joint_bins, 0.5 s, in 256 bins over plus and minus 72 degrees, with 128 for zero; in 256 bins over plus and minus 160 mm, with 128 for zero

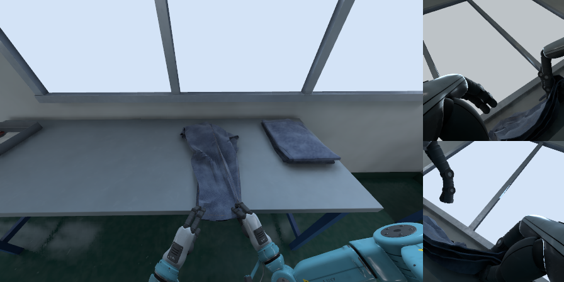R joints 52 40 -121 107 -79 -82 129, 397 -90 18, 77 39 -50, 47 17 87, 0, tips 14 36 126, 22 50 126, 5 53 127. L joints -24 12 -28 111 13 20 -15, 353 41 30, 77 -39 -50, -47 17 -86, 70, tips 15 -5 125, 21 -89 126, 4 -90 126. Torso joints 291. Base. Head 0 40. Camera 159 0 556, 77 0 -64, 0 -100 0

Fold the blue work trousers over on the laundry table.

128 128 128 128 128 128 128 0 128 128 128 128 128 128 128 128 128 135 126 127 118 128 130 129 193 128 130 128 128 127 128 128 127 128 128 128 128 128 128 128
